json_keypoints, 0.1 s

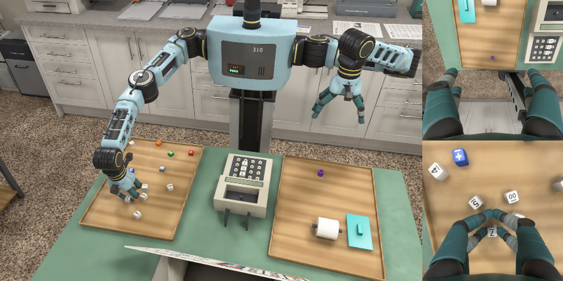R 574 -326 27, -24 0 -97, 3 100 0, 0, tips 19 -5 130, 19 6 130, -19 14 131, -19 -16 131. L 357 313 300, 0 0 -100, 0 -100 0, 112, tips 19 66 131, 19 -66 131, -19 -66 131, -19 66 131. Base. Camera 1225 159 909, -73 -20 -66, -24 97 -4
{"right": {"points": [602.4, -326.2, 143.2, 573.8, -336.0, 26.7, 574.3, -316.0, 26.6], "thumb": [18.6, -5.0, 129.8], "index": [18.6, 6.1, 130.1], "middle": [-18.6, 14.1, 130.9], "ring": [-18.6, -16.3, 130.9]}, "left": {"points": [357.2, 313.3, 420.2, 357.0, 247.2, 300.3, 357.0, 378.9, 300.1], "thumb": [18.6, 66.1, 131.0], "index": [18.6, -66.1, 131.0], "middle": [-18.6, -66.1, 131.0], "ring": [-18.6, 66.1, 131.0]}, "base": [0.0, 0.0, 0.000]}

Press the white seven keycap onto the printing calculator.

{"right": {"points": [602.4, -326.8, 154.4, 573.8, -336.5, 37.9, 574.3, -316.5, 37.8], "thumb": [18.6, 2.8, 126.0], "index": [18.6, -7.5, 123.2], "middle": [-18.6, -2.3, 124.2], "ring": [-18.6, -0.3, 123.9]}, "left": {"points": [357.3, 313.1, 420.2, 357.0, 247.0, 300.3, 357.0, 378.7, 300.1]}, "base": [0.1, 0.1, 0.000]}
